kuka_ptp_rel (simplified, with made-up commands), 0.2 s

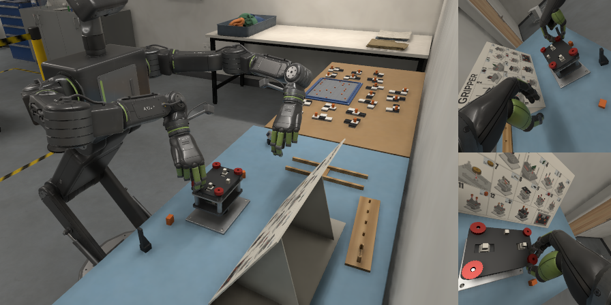R joints 100 28 -103 118 63 -99 124, 455 -111 129, 1 1 -100, 82 -58 0, 18, tips 15 30 124, 24 63 125, 6 63 125, -10 43 56, -22 42 51. L joints 93 25 -91 50 124 -73 -63, 609 122 161, 1 0 -100, -10 99 0, 29, tips 15 -25 124, 23 -69 125, 7 -70 126, -10 -40 66, -22 -39 60. Torso joints 375. Base. Camera 930 -747 673, -43 75 -50, 87 49 -2

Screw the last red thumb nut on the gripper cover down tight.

R: PTP_REL {A1 4.92, A2 -7.08, A3 -5.84, A4 -7.99, A5 12.98, A6 -1.85, A7 17.09}
R: GRIP(3.2)
L: GRIP(29.1)
